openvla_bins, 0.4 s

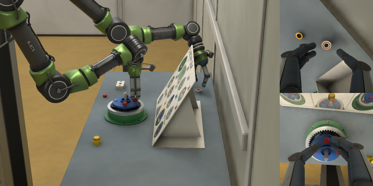R -21 4 1898, 2 92 39, 9 39 -92, 22, tips 0 -20 145, 12 19 147, -12 18 147. L 273 -54 2124, 2 92 40, 54 32 -78, 51, tips 0 35 145, 12 -34 146, -12 -33 147. Base. Camera 852, -2 -92 -39

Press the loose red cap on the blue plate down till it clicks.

128 131 129 128 128 128 44 128 128 128 128 128 128 128 128 128 128 128 128 128 128 128 104 128 128 128 128 128 128 128 128 128 128 128 128
